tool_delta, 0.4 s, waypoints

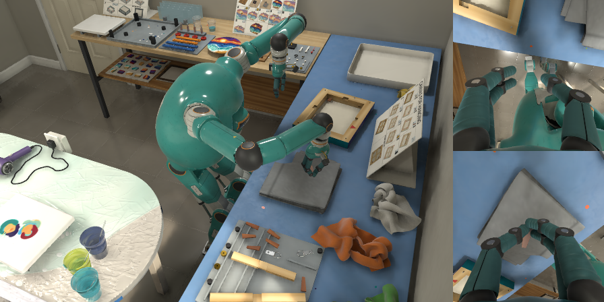R 265 1084 1061, -4 100 -2, -96 -5 -27, 0, tips 0 -7 144, 12 3 144, -12 10 147. L 166 975 1464, 1 100 1, -32 1 -95, 40, tips 0 29 146, 12 -28 147, -12 -28 147. Base. Camera 2027, -4 67 74, 100 7 0

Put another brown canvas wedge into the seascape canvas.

R497498499500500500500t500506497i500499500m500492496 L500496500500500500501t500500500i500500500m500500500 B497545581
